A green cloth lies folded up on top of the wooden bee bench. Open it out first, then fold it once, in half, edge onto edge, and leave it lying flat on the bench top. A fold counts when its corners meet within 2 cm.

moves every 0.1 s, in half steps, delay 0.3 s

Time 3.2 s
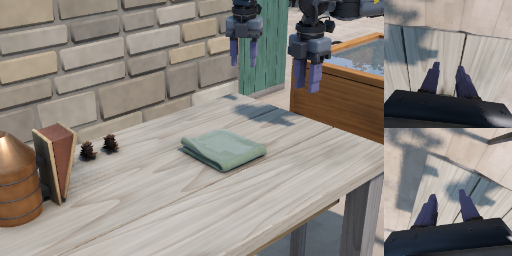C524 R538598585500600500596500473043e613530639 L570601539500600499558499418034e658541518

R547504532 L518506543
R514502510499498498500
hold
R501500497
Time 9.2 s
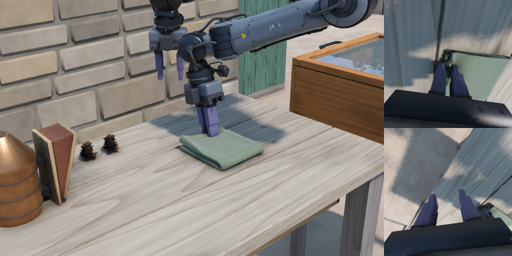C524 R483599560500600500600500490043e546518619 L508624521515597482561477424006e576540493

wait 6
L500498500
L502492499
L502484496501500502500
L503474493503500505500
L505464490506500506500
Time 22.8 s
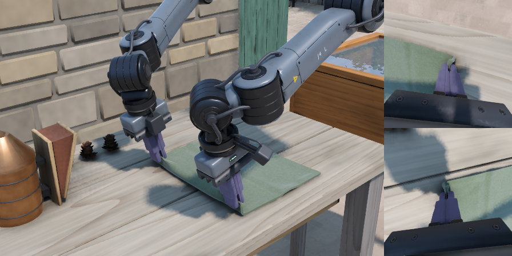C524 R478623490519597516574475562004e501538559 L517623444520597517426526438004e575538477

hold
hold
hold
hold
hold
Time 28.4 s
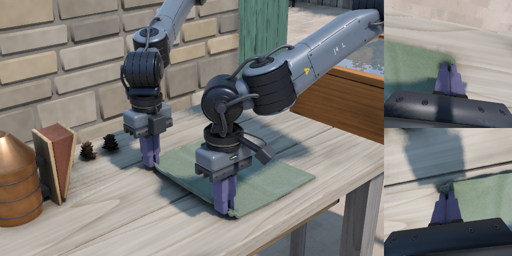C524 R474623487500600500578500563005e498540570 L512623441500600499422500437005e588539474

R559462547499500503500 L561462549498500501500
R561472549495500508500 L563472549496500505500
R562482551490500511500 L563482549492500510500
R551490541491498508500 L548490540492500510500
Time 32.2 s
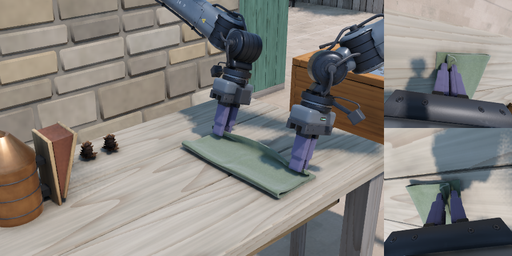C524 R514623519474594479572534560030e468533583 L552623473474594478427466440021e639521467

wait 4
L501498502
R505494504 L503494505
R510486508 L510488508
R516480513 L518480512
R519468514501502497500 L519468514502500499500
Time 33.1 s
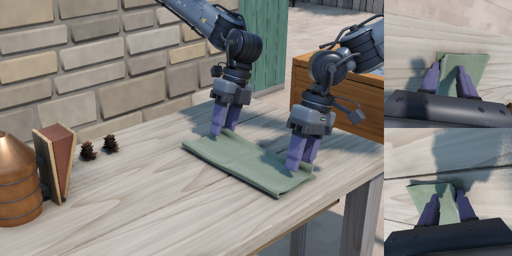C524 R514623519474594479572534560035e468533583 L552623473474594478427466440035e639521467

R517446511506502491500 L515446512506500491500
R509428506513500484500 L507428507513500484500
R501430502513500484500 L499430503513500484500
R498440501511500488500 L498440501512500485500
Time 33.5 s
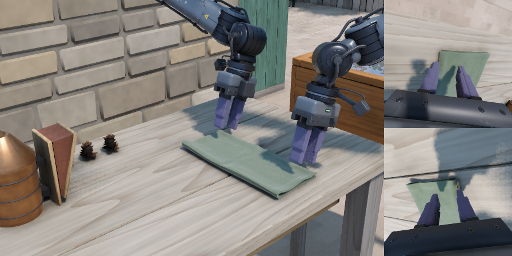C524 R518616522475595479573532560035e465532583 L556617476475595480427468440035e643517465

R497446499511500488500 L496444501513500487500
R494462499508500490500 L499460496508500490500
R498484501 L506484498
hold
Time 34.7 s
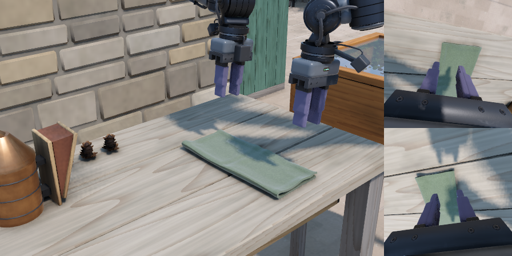C524 R518598522489599491577514563035e474533600 L556598477489599491423486437035e647517477

hold
hold
hold
hold
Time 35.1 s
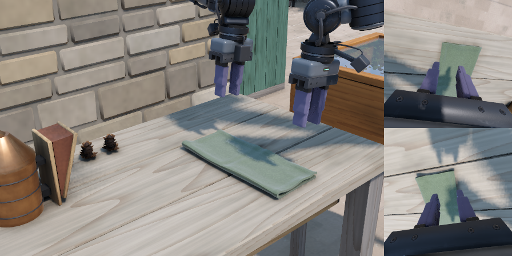C524 R518598522489599491577514563035e474533600 L556598477489599491423486437035e647517477

hold
hold
hold
hold
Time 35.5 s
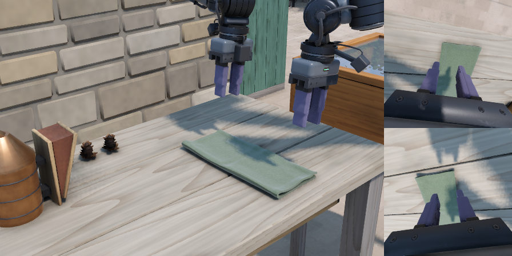C524 R518598522489599491577514563035e474533600 L556598477489599491423486437035e647517477

done
